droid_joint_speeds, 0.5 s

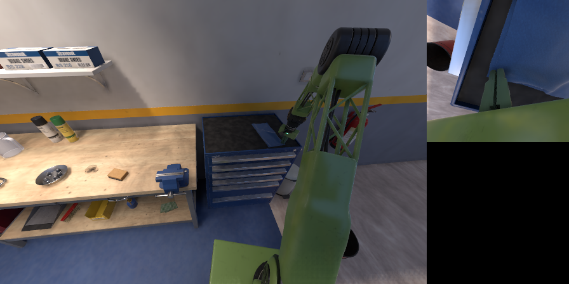R joints 14 44 104 5 30 17, 841 -183 956, 3 3 -100, 56 83 5, 1. Torso joints 724. Base. Head 8 42. Camera 23 206 1652, 74 10 -67, 14 -99 0

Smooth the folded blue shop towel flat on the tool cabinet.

[-0.01, -0.06, -0.03, -0.09, 0.12, -0.01, 1.00, 0.000, 0.000, 0.000, 0.000, 0.00, 0.00]
